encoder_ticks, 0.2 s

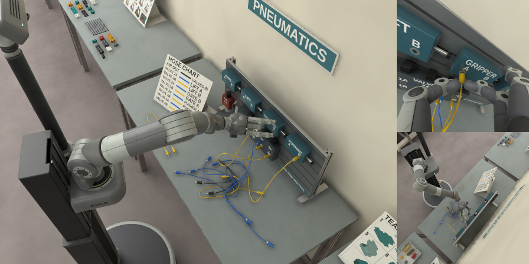R joints 19 59 44 108 37 -63 29, 808 161 276, 93 6 -37, 25 -82 51, 6, tips 0 -17 159, 30 95 176, 0 12 160, -30 94 176. Torso joints 954. Base. Camera 299 -835 1515, 14 63 -76, 97 -24 -2
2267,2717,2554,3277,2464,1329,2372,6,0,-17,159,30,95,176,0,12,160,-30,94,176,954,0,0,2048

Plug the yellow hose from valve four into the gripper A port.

2299,2767,2559,3282,2326,1271,2450,0,0,4,143,30,94,176,0,-20,135,-30,94,177,954,0,0,2048
